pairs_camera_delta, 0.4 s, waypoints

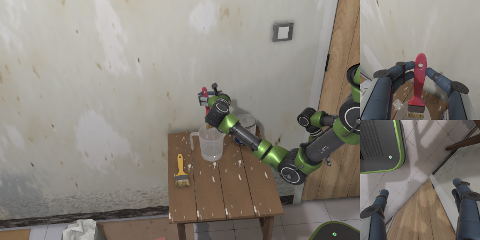R 677 185 1911, 9 76 64, -73 -39 56, 126, tips 0 -75 146, 12 74 147, -12 74 147. L 115 -110 1677, -41 -30 86, 89 -35 30, 19, tips 0 19 144, 12 -17 146, -12 -18 146. Camera 2058, -9 -76 -64

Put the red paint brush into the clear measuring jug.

R: position x=+0 y=+0 z=+0 rotation rx=+0.0 ry=+0.0 rz=+0.0 | L: position x=+9 y=+80 z=+64 rotation rx=-1.1 ry=+0.8 rz=-0.7 grip=-15 thumb thumb_x=+0 thumb_y=-23 thumb_z=-10 index index_x=+0 index_y=+18 index_z=-7 middle middle_x=+0 middle_y=+22 middle_z=-10
